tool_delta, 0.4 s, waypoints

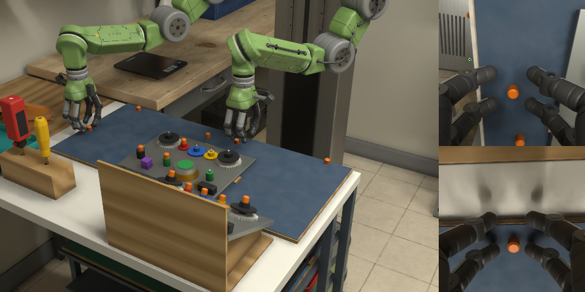R -402 763 1448, 0 100 0, 54 0 84, 27, tips 18 -21 147, 18 21 147, -18 21 146, -18 -21 146. L 58 746 1351, 0 100 0, -53 0 -85, 28, tips 19 21 146, 18 -22 146, -18 -22 146, -18 22 146. Base. Camera 793, 0 50 86, 100 1 0

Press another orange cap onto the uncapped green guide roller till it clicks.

R501500501500500500501t500500500i500500500m500500501r500500500 L501501510500500501495t500496499i500505499m500504499r500495499 B500500500
